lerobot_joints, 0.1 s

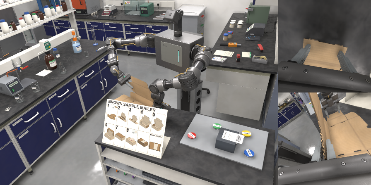R joints 86 58 -110 115 -20 29 69, 428 -160 1026, -11 88 -46, 98 2 -20, 12. L joints 90 24 -112 104 -69 -5 80, 483 177 905, 0 0 -100, 100 1 0, 80. Torso joints 800. Base. Camera 1415 1117 1995, -53 -65 -54, -73 68 -9
{"right_j1.pos": 86.1, "right_j2.pos": 58.3, "right_j3.pos": -110.4, "right_j4.pos": 115.2, "right_j5.pos": -20.4, "right_j6.pos": 29.3, "right_j7.pos": 69.0, "right_grip.pos": 11, "left_j1.pos": 90.4, "left_j2.pos": 24.0, "left_j3.pos": -111.8, "left_j4.pos": 104.4, "left_j5.pos": -68.7, "left_j6.pos": -4.9, "left_j7.pos": 79.8, "left_grip.pos": 73, "t1.pos": 800.0, "forward.pos": 0.0, "left.pos": 0.0, "turn_left.pos": 0.0}

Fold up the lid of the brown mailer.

{"right_j1.pos": 86.1, "right_j2.pos": 58.1, "right_j3.pos": -110.4, "right_j4.pos": 114.9, "right_j5.pos": -20.3, "right_j6.pos": 29.5, "right_j7.pos": 68.9, "right_grip.pos": 8, "left_j1.pos": 89.8, "left_j2.pos": 24.0, "left_j3.pos": -112.1, "left_j4.pos": 103.9, "left_j5.pos": -68.2, "left_j6.pos": -5.4, "left_j7.pos": 79.3, "left_grip.pos": 73, "t1.pos": 799.5, "forward.pos": 0.0, "left.pos": 0.0, "turn_left.pos": 0.0}
